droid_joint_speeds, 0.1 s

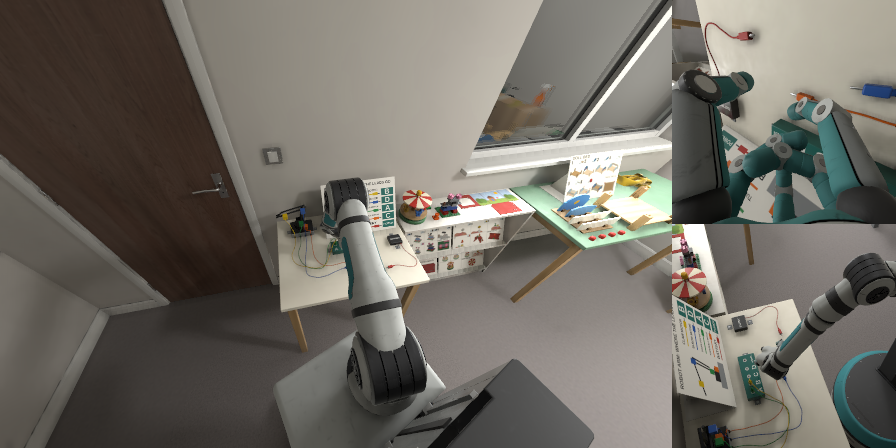R joints 19 63 86 -53 47 4, 551 -323 81, -21 -55 -81, 89 23 -39, 53, tips 0 -61 146, 19 -7 147, -12 -18 92, -12 17 147, 14 5 119. Torso joints 737. Base. Camera 13 143 966, 60 -37 -71, -52 -86 0

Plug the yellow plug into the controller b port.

[-0.16, 0.31, -0.21, -0.41, 0.47, 0.10, 0.67, 0.000, 0.000, 0.000, 0.000, 0.000, 0.000, 0.000, 0.000, 0.000, 0.000, 0.000, 0.000, 0.000, 0.000, 0.000, 0.000, 0.000, 0.000, 0.00]
